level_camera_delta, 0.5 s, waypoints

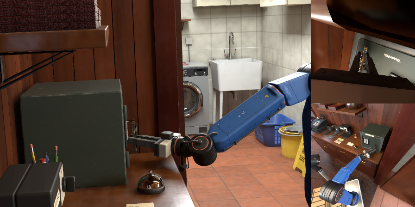R -103 423 1831, -90 -8 43, -44 10 -89, 19. Camera 1410, -1 16 99, 100 4 0

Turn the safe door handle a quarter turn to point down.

R500503510501502498534
